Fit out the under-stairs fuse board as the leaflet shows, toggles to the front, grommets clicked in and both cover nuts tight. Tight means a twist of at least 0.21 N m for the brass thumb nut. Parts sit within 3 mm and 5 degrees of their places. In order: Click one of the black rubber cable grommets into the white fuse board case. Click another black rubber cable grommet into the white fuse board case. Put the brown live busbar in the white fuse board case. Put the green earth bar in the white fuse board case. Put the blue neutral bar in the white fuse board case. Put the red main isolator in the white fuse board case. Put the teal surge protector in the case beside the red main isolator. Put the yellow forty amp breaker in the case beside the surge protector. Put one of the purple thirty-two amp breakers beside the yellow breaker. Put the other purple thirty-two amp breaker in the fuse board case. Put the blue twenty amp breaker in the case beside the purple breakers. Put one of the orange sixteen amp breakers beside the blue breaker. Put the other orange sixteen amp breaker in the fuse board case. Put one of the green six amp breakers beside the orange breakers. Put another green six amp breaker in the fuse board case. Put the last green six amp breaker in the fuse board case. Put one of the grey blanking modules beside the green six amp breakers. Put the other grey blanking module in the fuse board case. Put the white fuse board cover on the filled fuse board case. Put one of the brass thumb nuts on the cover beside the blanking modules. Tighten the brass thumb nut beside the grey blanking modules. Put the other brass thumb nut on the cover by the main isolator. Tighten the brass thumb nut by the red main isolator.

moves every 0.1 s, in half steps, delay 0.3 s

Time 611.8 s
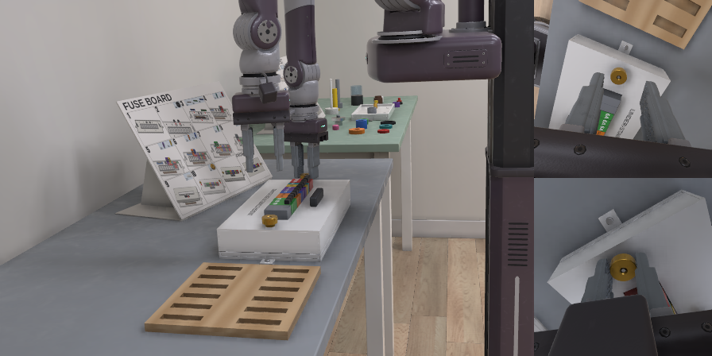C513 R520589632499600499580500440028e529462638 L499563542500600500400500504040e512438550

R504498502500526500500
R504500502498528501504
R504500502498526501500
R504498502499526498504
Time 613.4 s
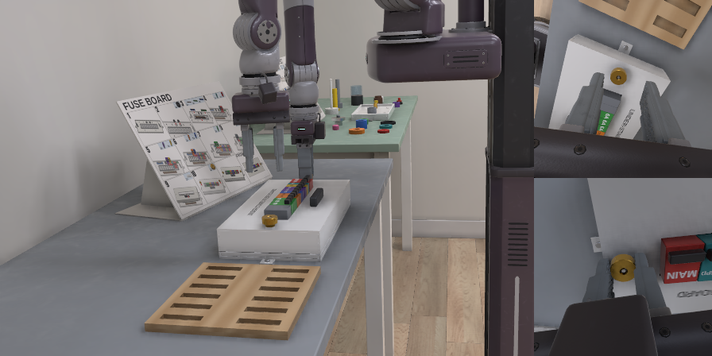C513 R520589632500600499482499402026e528462637 L498563542500600500400500504040e512438550

R504498502500532500504
R504498502500552500500
R503498503500572500500
R503500503500580500504
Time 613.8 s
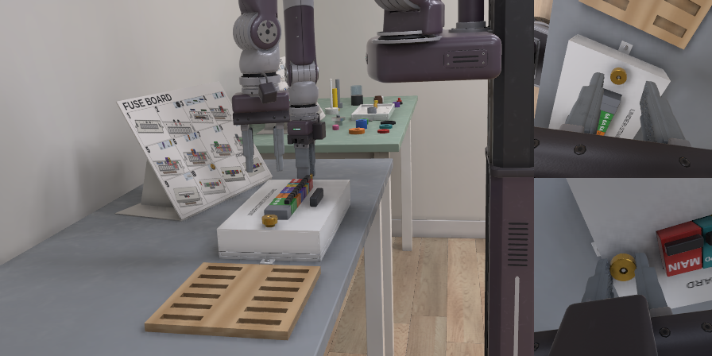C513 R520589632500600500462499408027e528462637 L498563542500600500400500504040e512438550

R503500503500582500500
R501500502500580500504
R503498500500580500500
R503498500500582500500
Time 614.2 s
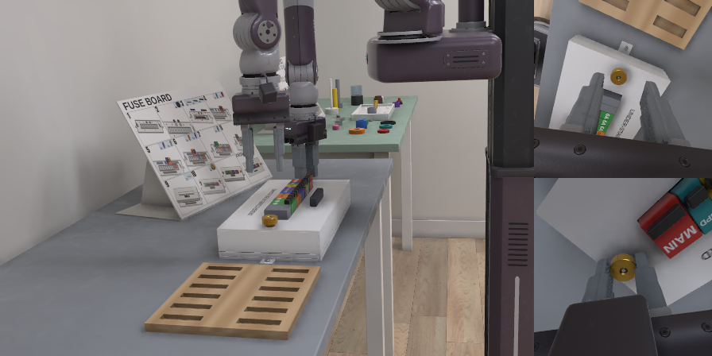C513 R520589632500600500421500439026e528462637 L499563542500600500400500504040e512438550

R503498500500582500504
R503498503500574500500
R503498503497544500500
R503498503498514501504
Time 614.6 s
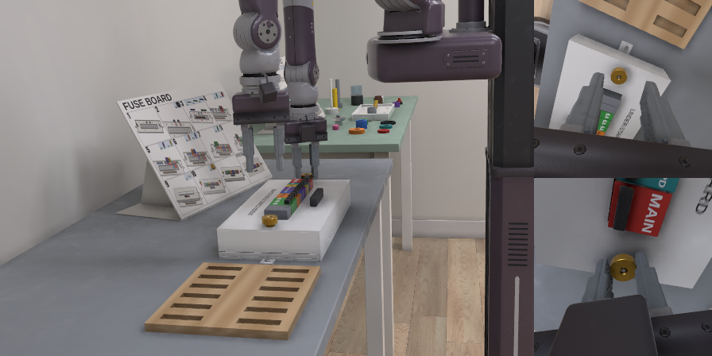C513 R520589632500600500400500493027e528462637 L499563542500600500400500504040e512438550

R501500502500502500500
hold
hold
hold
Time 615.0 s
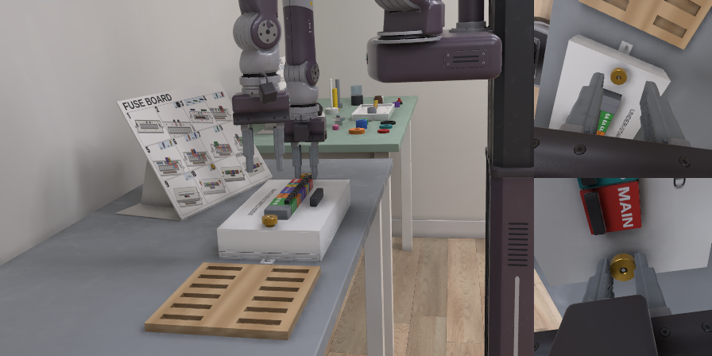C513 R520589632500600500402500521026e528462637 L499563542500600500400500504040e512438550

R503498500500500500515
R503498500500500500514
R503500503
R503500503
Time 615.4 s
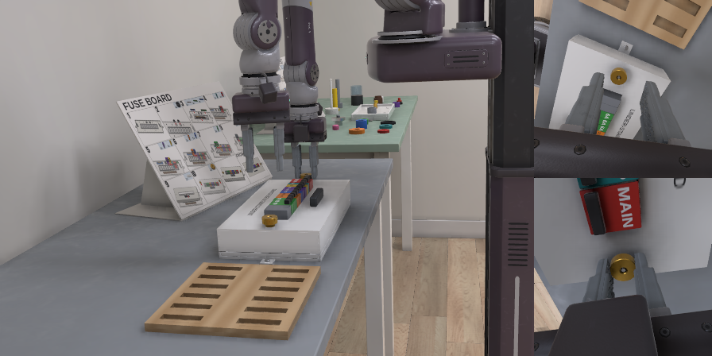C513 R520589632500600500402500521042e527462637 L499563542500600500400500504040e512438550

hold
hold
hold
hold
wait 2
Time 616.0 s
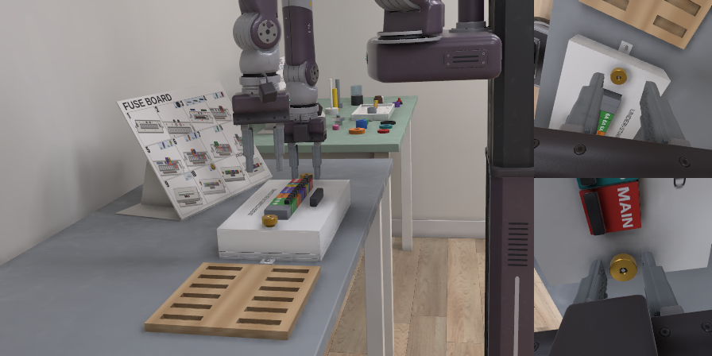C513 R520589632500600500402500521040e527462637 L499563542500600500400500504040e512438550

hold
R503500500500488500500
R503502500500474500500
R503502503498458501500
R503502503498440501500
R501502502500422500500
R503502500501410502500
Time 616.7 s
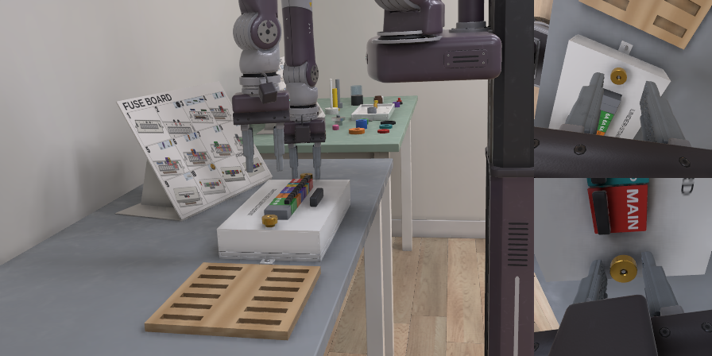C513 R520589632501600500400501508040e527462636 L499563542500600500400500504040e512438550

R503502500501406502500
R503500500498406501500
R501500502498412501500
R503498503500418500500
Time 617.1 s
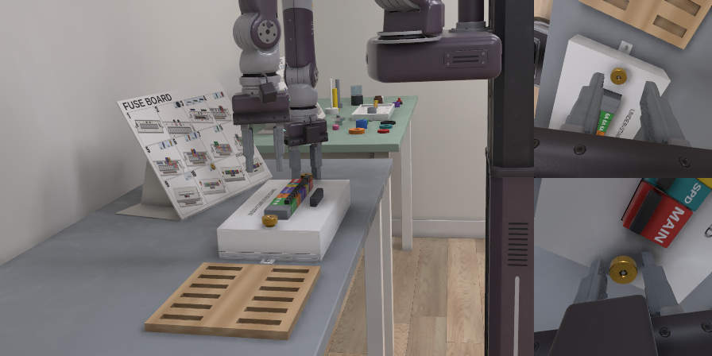C513 R520590632500600500413500451040e527463637 L498563542500600500400500504040e512438550

R503498503500430500500
R503500500500442500500
R503500500500462500500
R504498502500480500500
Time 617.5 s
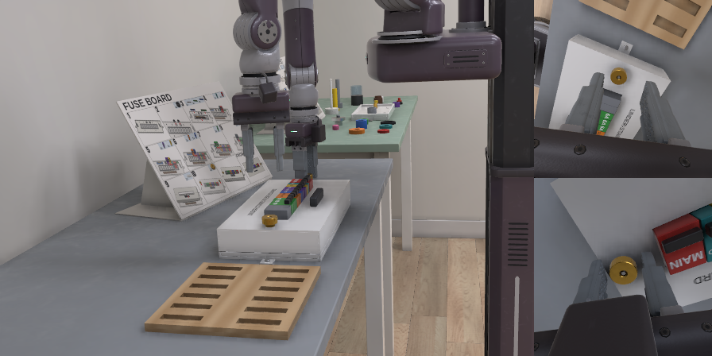C513 R520590632500600500464500407040e528463637 L499563542500600500400500504040e512438550

R503498503498492501500
hold
hold
hold
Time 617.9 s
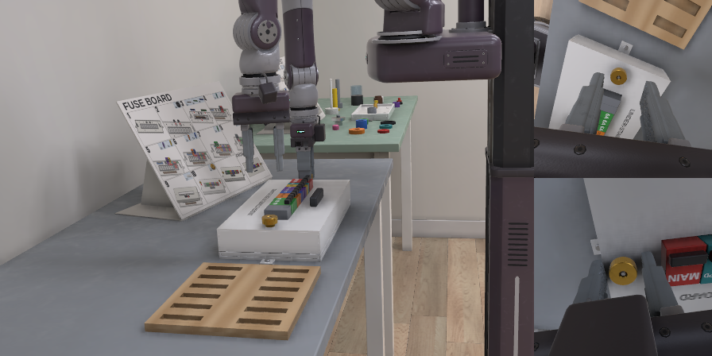C513 R520590632500600500482500402040e528463637 L498563542500600500400500504040e512438550

R501498502500500500460
hold
hold
hold
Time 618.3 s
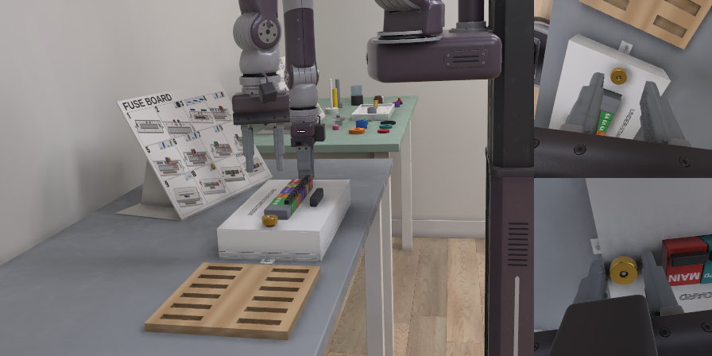C513 R520590632500600499482499402040e528464637 L499563542500600500400500504040e512438550

hold
hold
hold
hold
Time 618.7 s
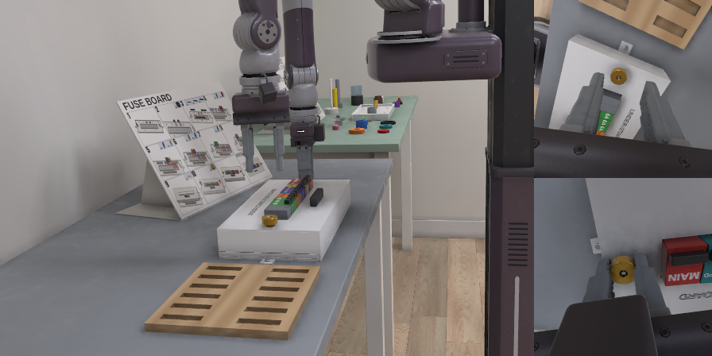C513 R520590632500600499483499402025e528463637 L499563542500600500400500504040e512438550

hold
hold
R504500502500504500500
R504500502500508500500
R504500502500512500500
R504498502500500500500
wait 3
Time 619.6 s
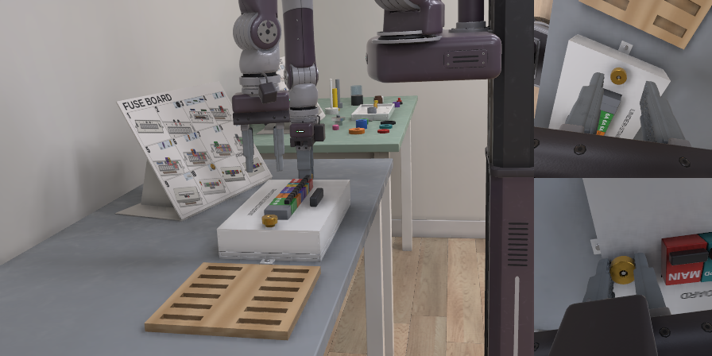C513 R520590632500600499479500402025e528463637 L498563542500600500400500504040e512438550

hold
hold
R501498502500502500500
hold
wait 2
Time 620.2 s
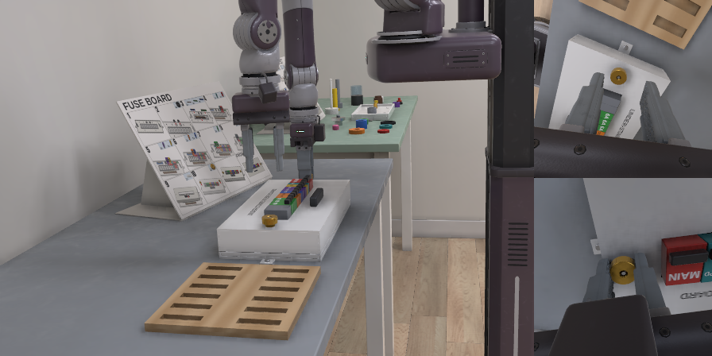C513 R520590632500600500481500402025e528463637 L498563542500600500400500504040e512438550

hold
R501498502500506500500
hold
R501498502498506501500
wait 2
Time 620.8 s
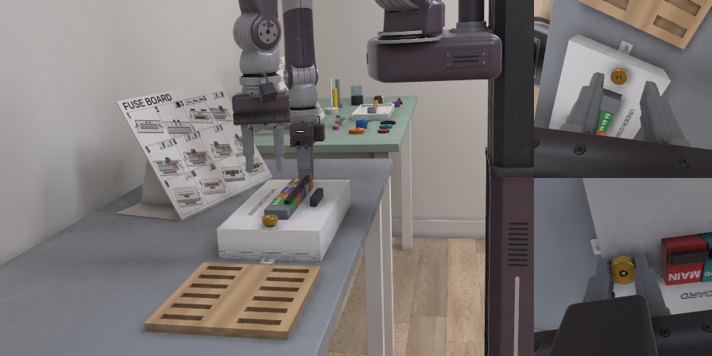C513 R520590632501600500479500402025e527463637 L499563542500600500400500504040e512438550

R501498502500502500500
hold
hold
hold
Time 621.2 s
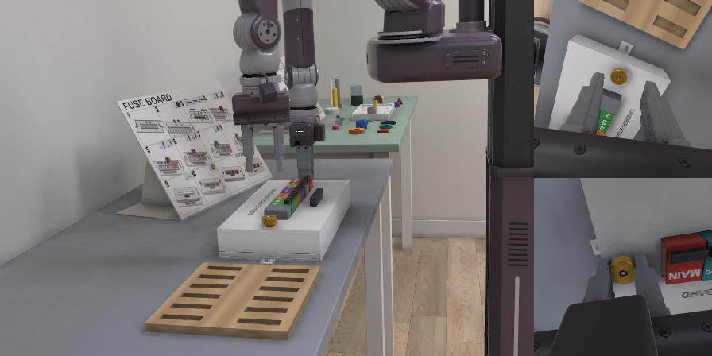C513 R520590632500600499478499402025e527463637 L499563542500600500400500504040e512438550

R503498500500504500500
hold
hold
hold
R501498502500502500517
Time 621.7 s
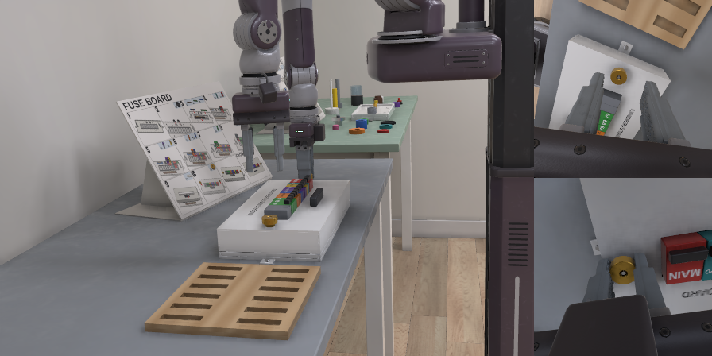C513 R520590632501600499477500403025e527463637 L498563542500600500400500504040e512438550

hold
hold
hold
hold
hold
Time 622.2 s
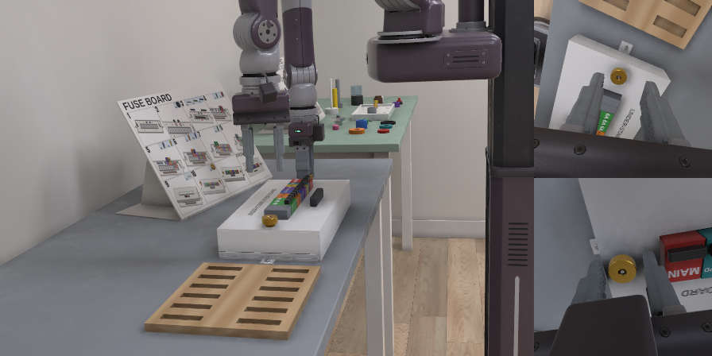C513 R519590632501600499477500403042e527463637 L499563542500600500400500504040e512438550

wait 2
R504496502 L503498503500500500505
R504492502 L503500503
R504486502 L504502505500502500497
R506478500 L504506505500504500500
R506470500 L502510506500504500500
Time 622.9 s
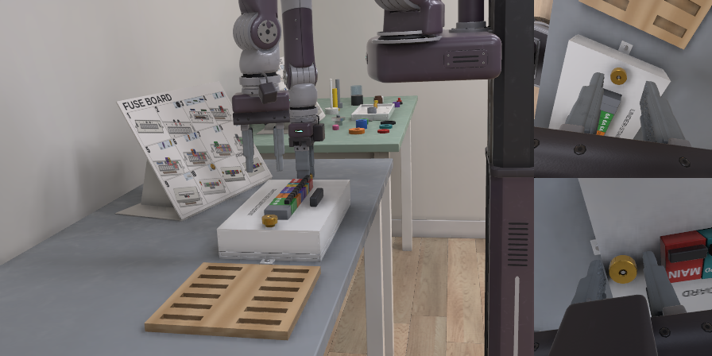C513 R520590632501600500476500403042e527463637 L499563542500600500400500504045e512438550

R504464502500498500500 L502512509498504501500
R504462505500490500500 L501512510498506501500
R504462507500482500500 L502514511500506500500
R505468509500476500500 L502514511500506500500
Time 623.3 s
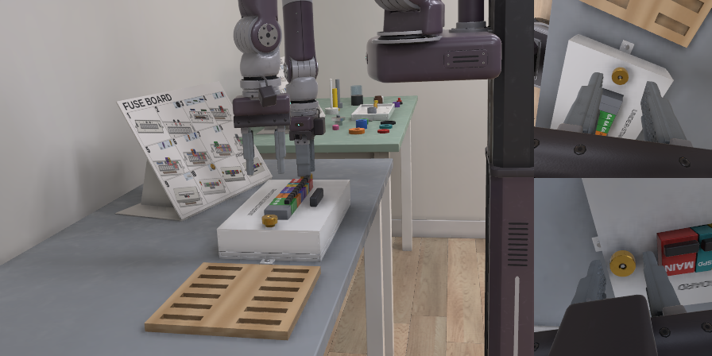C513 R520585632500600499476500403042e528459637 L499565543500600500400500506042e511439550

R509476511500470500500 L505514512500506500500
R511480509500468500500 L505514512500506500500
R511482509500470500500 L504514510500506500500
R509484508500470500500 L504516510498506501500
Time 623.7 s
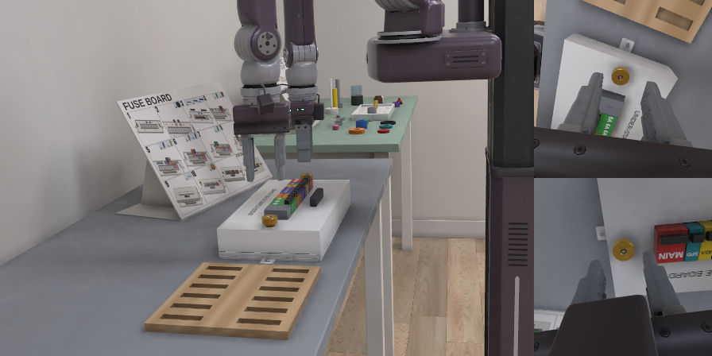C513 R520577633500600499490499400042e529450638 L499569545500600500401500510042e508443550

R509486511500468500500 L502516511498506501500
R508486509500468500500 L502514511500506500500
R508488509500470500500 L502514511500504500500
R508488509500470500500 L502514509500504500500
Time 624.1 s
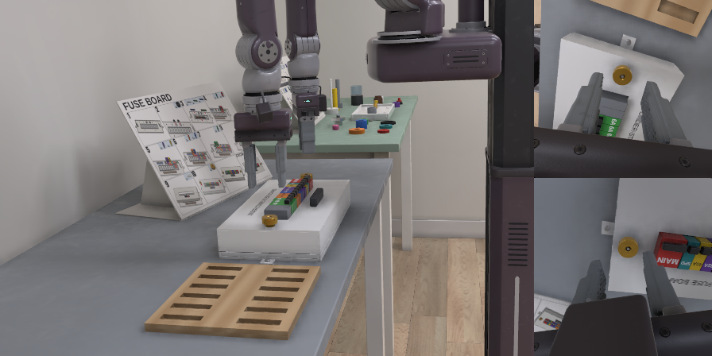C513 R521574634500600499510499401042e530447639 L499572547500600500401500514042e506445551

R509486508500470500500 L504514507500504500500
R509486508500470500500 L504516507500504500500
R509486508501470502500 L502516509498504501500
R508488509500468500500 L501516507
